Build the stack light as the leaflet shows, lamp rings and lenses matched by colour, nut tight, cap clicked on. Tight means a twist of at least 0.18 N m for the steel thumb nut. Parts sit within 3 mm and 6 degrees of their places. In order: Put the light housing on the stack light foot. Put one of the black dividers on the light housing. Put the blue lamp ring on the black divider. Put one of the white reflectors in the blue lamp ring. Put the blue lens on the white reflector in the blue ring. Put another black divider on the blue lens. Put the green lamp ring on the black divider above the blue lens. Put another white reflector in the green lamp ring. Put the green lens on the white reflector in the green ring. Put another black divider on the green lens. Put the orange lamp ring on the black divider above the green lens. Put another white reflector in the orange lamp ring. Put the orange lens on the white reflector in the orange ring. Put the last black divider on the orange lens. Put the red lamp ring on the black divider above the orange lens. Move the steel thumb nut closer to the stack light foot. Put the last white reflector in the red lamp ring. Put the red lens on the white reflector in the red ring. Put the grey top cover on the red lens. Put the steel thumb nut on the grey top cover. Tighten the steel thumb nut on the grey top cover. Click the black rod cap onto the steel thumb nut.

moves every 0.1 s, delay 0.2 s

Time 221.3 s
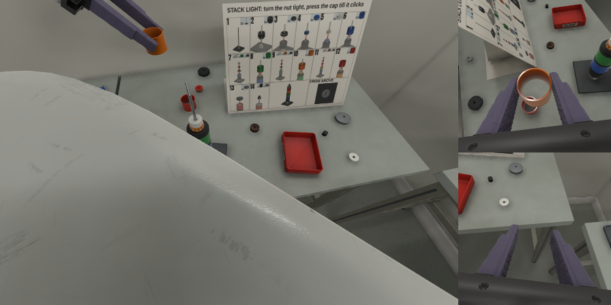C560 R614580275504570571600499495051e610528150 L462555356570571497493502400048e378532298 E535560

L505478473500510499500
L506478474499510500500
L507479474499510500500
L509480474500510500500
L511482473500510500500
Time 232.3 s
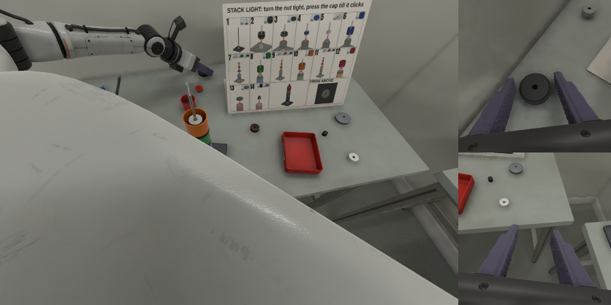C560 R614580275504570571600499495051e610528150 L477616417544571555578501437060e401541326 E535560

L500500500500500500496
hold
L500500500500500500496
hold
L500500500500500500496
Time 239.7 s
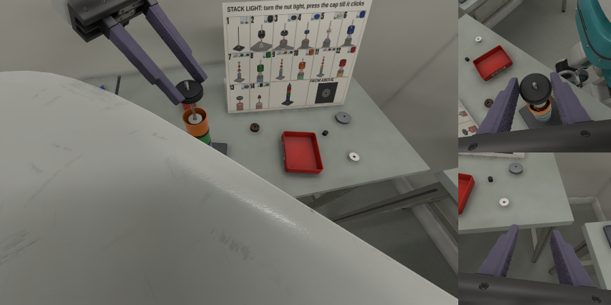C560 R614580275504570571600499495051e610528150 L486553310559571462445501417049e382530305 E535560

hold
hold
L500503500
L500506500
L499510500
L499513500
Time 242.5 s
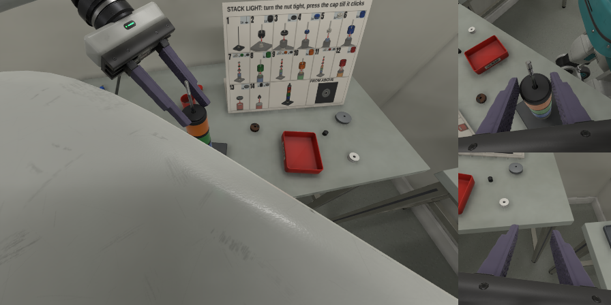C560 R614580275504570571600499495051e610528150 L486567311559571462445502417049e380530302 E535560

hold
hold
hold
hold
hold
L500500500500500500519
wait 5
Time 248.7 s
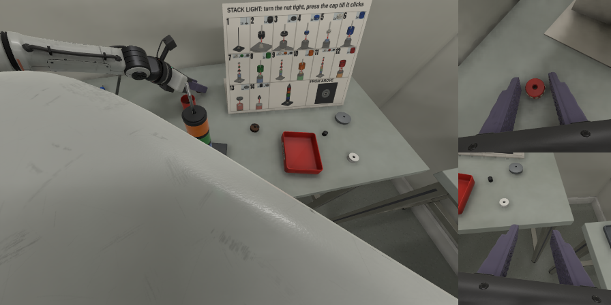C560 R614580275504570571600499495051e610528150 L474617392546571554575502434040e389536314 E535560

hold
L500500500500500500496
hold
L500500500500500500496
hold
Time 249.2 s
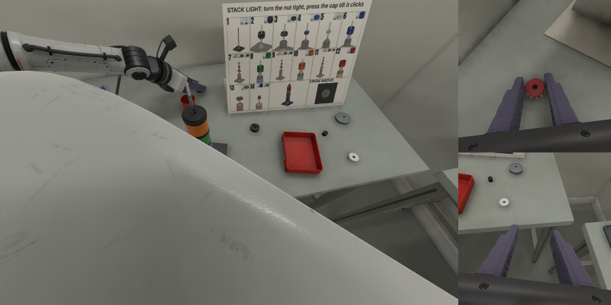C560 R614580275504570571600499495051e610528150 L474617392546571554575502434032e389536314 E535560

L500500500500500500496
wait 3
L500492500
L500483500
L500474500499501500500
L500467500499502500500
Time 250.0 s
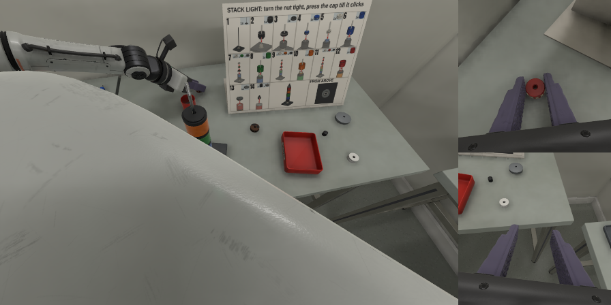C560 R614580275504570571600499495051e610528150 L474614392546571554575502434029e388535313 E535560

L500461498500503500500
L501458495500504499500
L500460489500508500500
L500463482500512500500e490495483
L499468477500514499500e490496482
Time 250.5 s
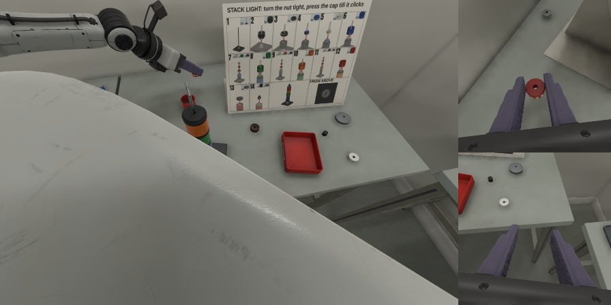C560 R614580275504570571600499495051e610528150 L474594390549571551571501430030e383530307 E535560

L499473475500516500500
L499475475500516500500
L498476474499516500500
L498475473500516500500
L499476473500516500500
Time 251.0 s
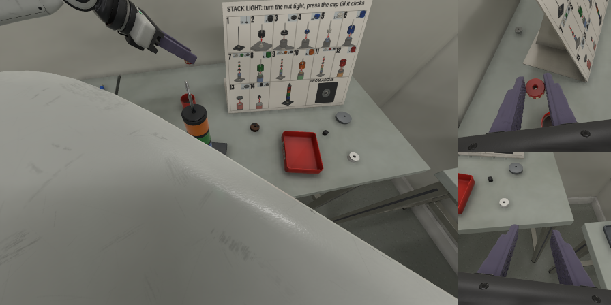C560 R614579275504570571600499495051e610528150 L474578378560571537551502414029e379528300 E535560

L498476473499516500500
L497476474499516500500
L497475474500515500500
L497476474500515500500
L497476473499516500500
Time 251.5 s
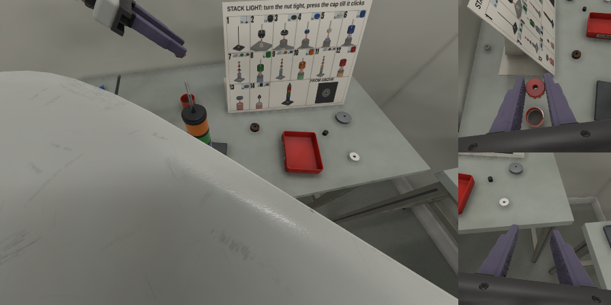C560 R614580275504570571600499495051e610528150 L472563361569571515520502402029e377528294 E535560

L497475473499516500500
L497476474500516500500
L497477474500516500500
L497477473499515500500
L498476472499515500500
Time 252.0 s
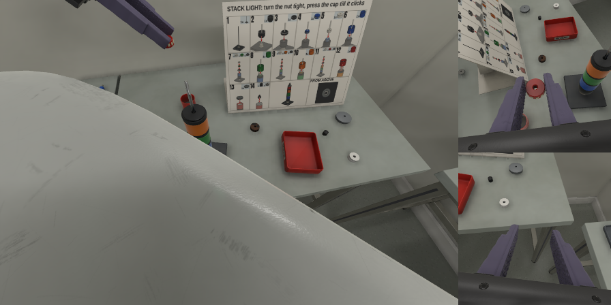C560 R614580275504570571600499495051e610528150 L470549346570571495490502400029e378529297 E535560

L500478471499516500500
L503482469500516500500
L510489467500515500500
L518496465499514500500
L523503468499511500500
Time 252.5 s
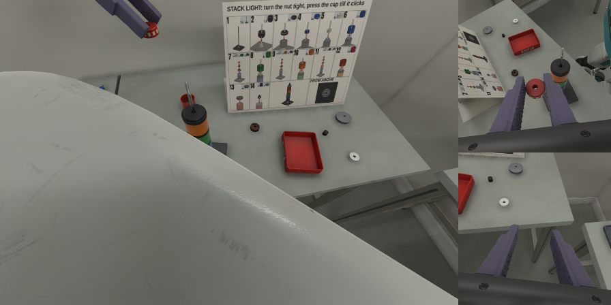C560 R614580275504570571600499495051e610528150 L471537330566571475462502408029e381530303 E535560

L525508473500507500500
L522510479500505499500
L518509483499504499500
L513507487499503500500
L509504491500502500500
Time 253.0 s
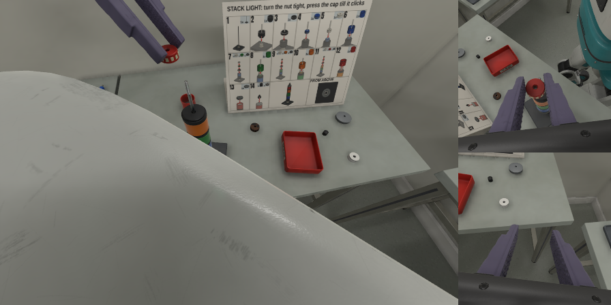C560 R614580275504570571600499495051e610528150 L483541314560571463447501415029e384530309 E535560

L505502496
hold
hold
hold
L500500500
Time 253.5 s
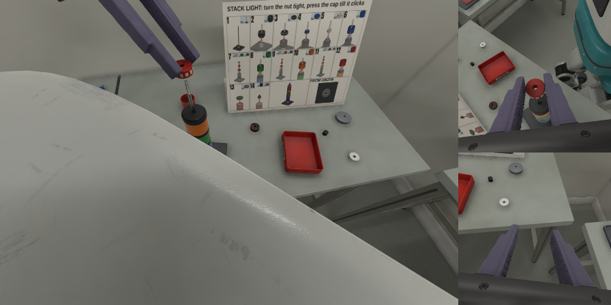C560 R614580275504570571600499495051e610528150 L486542311559571462445501417029e385530310 E535560

L501501499
L501502499
L500503500
L500503500
L500503500
L500504500
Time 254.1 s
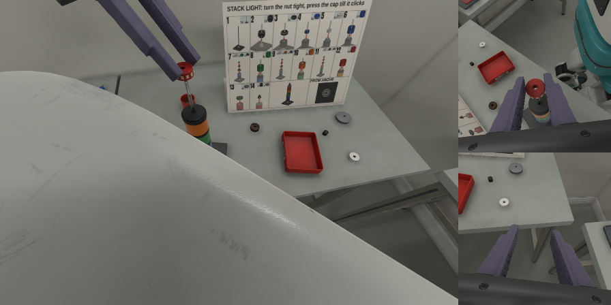C560 R614580275504570571600499495051e610528150 L486543311559571462445501417029e385530310 E535560

L500504500
L500505500
L500505500
L500505500
L500505500
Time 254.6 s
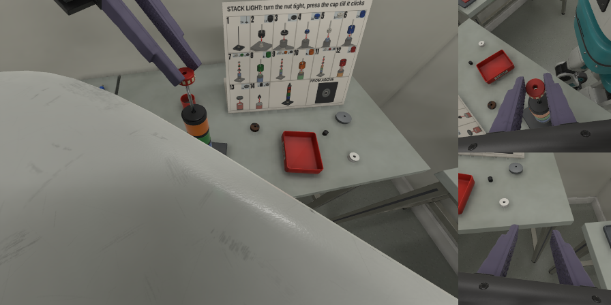C560 R614580275504570571600499495051e610528150 L486546311559571462445501417029e384530308 E535560

L500505500
L500505500
L500505500
L500505500
L500505500
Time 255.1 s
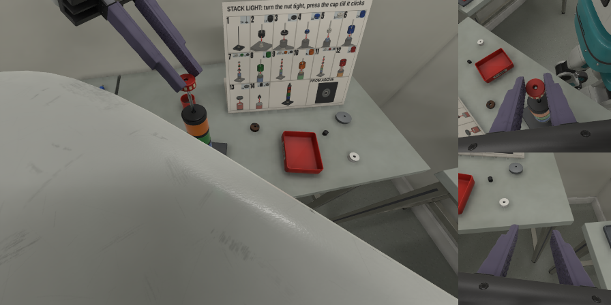C560 R614580275504570571600499495051e610528150 L486549311559571462445501417029e383530307 E535560

L500505500
L500505500
L499505500
L499505500
L500505500
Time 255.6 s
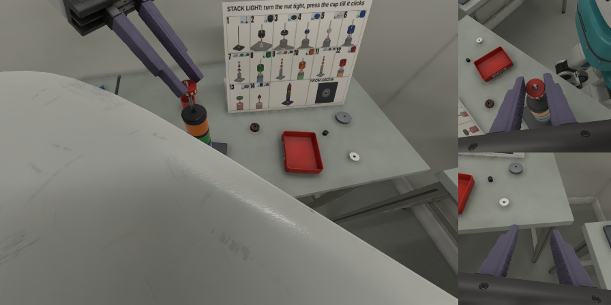C560 R614580275504570571600499495051e610528150 L486551311559571462445501417029e382529306 E535560

L501505500
L500505500
L500504500
hold
L500500500
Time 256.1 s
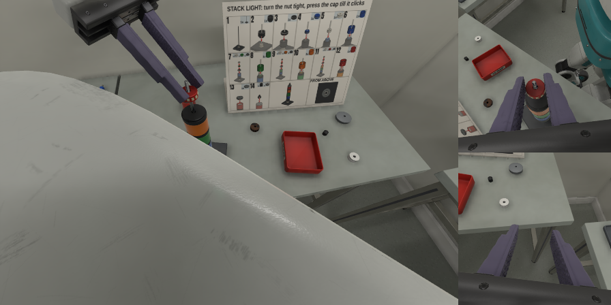C560 R614579275504570571600499495051e610528150 L486554311560571462445501417029e382529305 E535560

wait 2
L500503500
L500506500
L500510500e498503498
L500512500
L500511500
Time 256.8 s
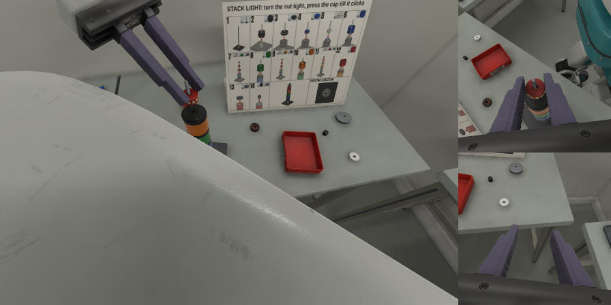C560 R614579275504570571600499495051e610528150 L486557310559571462445501417029e381530304 E535560

L500509500
L500507500
L500506500
hold
hold
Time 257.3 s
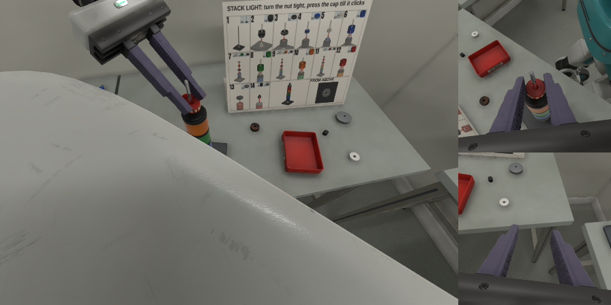C560 R614579275504570571600499495051e610528150 L486561310559571462445501417029e381529303 E535560

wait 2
L500501500
L500502500
L500502500
L500502501
L500502500
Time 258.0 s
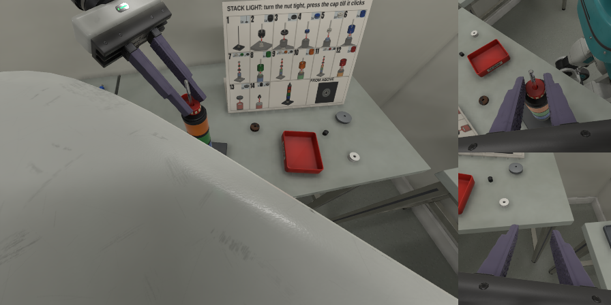C560 R614579275504570571600499495051e610528150 L486562310559571462445501417029e381529302 E535560

L500502500
L500502500
L500502500
L500502500
L500502500
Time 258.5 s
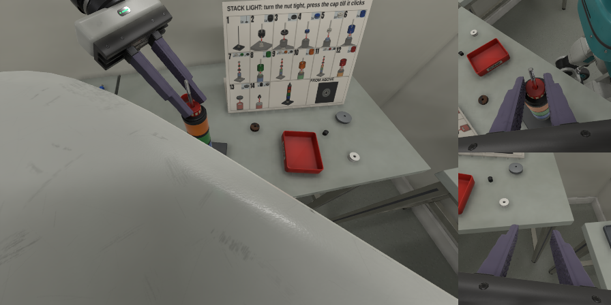C560 R614579275504570571600499495051e610528150 L486563311559571462445501417029e380529302 E535560

L500500500
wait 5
L500500500500500500521
hold
hold
hold
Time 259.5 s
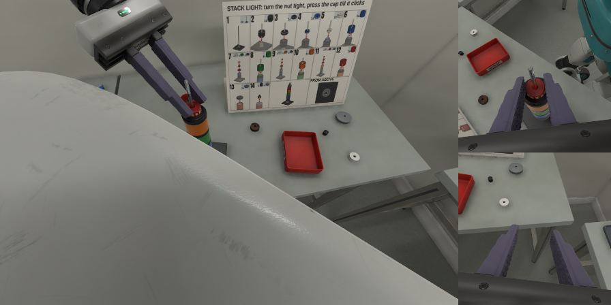C560 R614579275504570571600499495051e610528150 L486563311559571462445501417029e381529302 E535560

hold
hold
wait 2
L495500503
L488499507
L482498512
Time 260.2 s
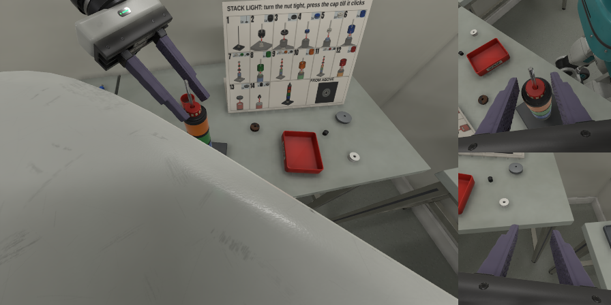C560 R614579275504570571600499495051e609528150 L486563311559571462445501417050e380529302 E535560

L478499516
L479502523500497500500
L484506529500494499500
L493510533500491499500
L501513536500488499500
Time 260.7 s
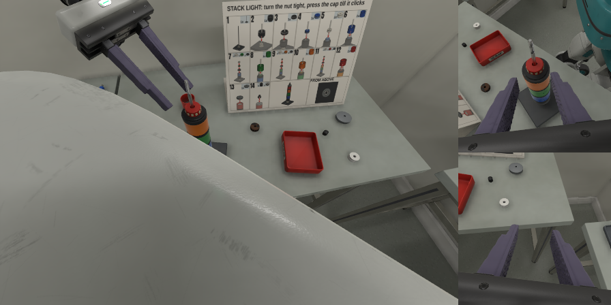C560 R614579275504570571600499495051e610528150 L476563320561570464448502415050e378528297 E535560

L505515537500487499500
L505516536501487499500
L505515536501487499500
L505515537500487499496
L505515537500487498500
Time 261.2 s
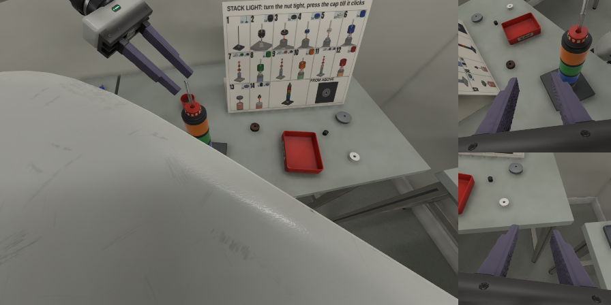C560 R614579275504570571600499495051e610528150 L477571340569569478468502405050e379528300 E535560

L504515537501487498500
L503514537501486499500
L504515536500486499496
L504515537500487499500
L503514537501487499500
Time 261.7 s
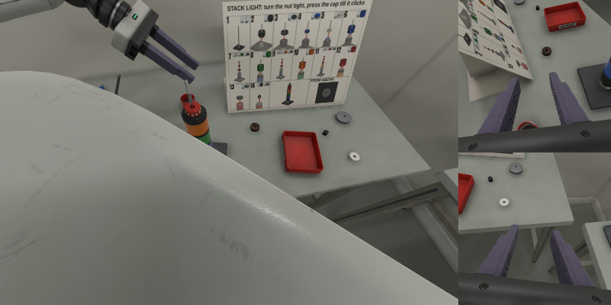C560 R614579275504570571600499495051e610528150 L479579361575566496492503400042e382530305 E535560

L503515536501487498500
L503515536500487498500
L503514536500487499500
L503514536501487499500
L504515536501487499500
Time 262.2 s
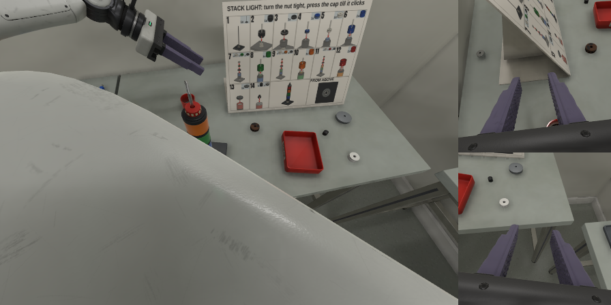C560 R614579275504570571600499495051e610528150 L481588381575564514517502401042e387533312 E535560

L506516535500488499500
L510516533500489499500
L514516532500490499500
L518516529501492499500
L521517526501495499500e523509520
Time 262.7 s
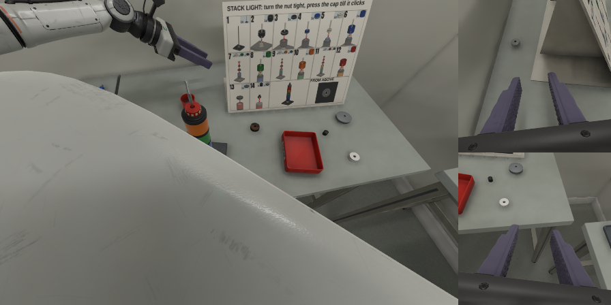C560 R614579275504570571600499495051e610528150 L485596401572563530538501407042e395538321 E535560

L525516522500497500500
L528514520
L527515515
L525513513501499500500
L522510512
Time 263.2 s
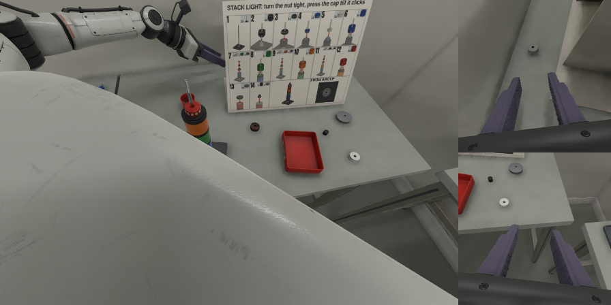C560 R614579275504570571600499495051e609528150 L499605414570562535544501410042e409544332 E535560

L519509510
L514507507
L509505504
L504502502
L501501501
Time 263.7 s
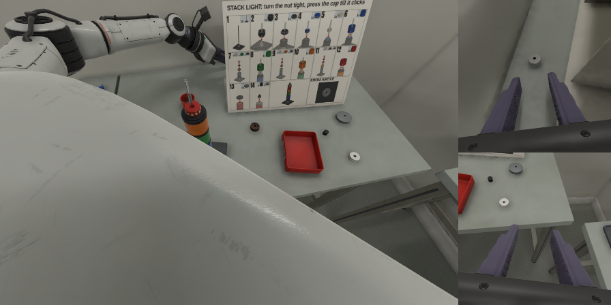C560 R614579275504570571600499495051e609528150 L509610419570562536544501410042e419548336 E535560

hold
hold
L502500501
L505501502
L508502503
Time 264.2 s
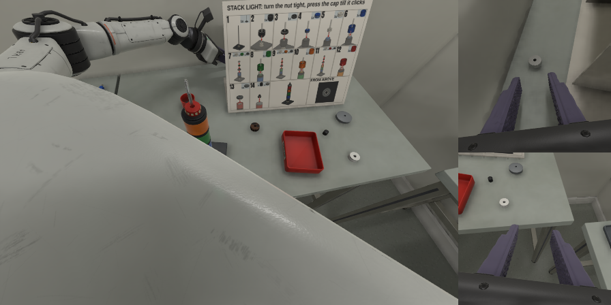C560 R614579275504570571600499495051e610528150 L510611419570562536545502411042e420548336 E535560

L510503504
L512504506500501500500
L513505506
L513505506
L513504506500500500500
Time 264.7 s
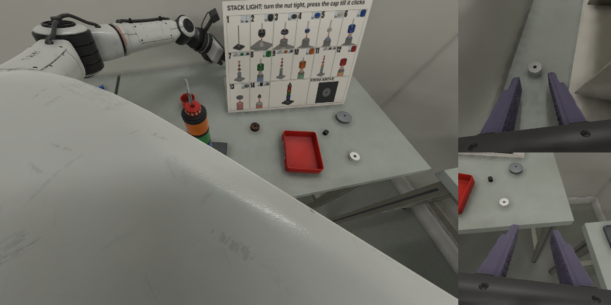C560 R614579275504570571600499495051e610528150 L516612422571562535544501410042e427551338 E535560

L513503506
L512503505500501500500
L510502504
L508503504
L506502503
